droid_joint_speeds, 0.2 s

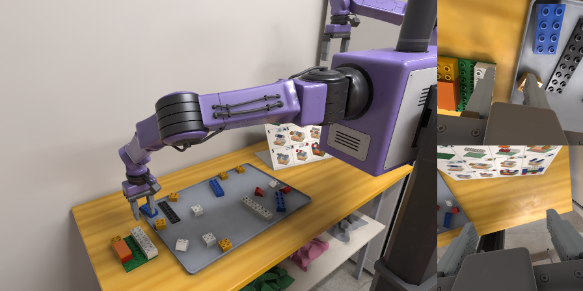R joints 127 54 75 93 65 131 172, 495 -278 474, 0 0 -100, 0 -100 0, 94. L joints 87 80 57 77 -64 -65 21, 419 580 66, 0 1 -100, 14 -99 -1, 41. Torso joints 844. Base. Camera -330 700 640, 80 -42 -43, -47 -88 -2

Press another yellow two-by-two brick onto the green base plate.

[0.01, 0.02, 0.00, 0.02, 0.00, 0.00, 0.00, 0.00, 0.17, -0.29, -0.12, 0.48, -0.29, 0.01, 0.75, 0.52, 0.000, 0.000, 0.000, 0.00]
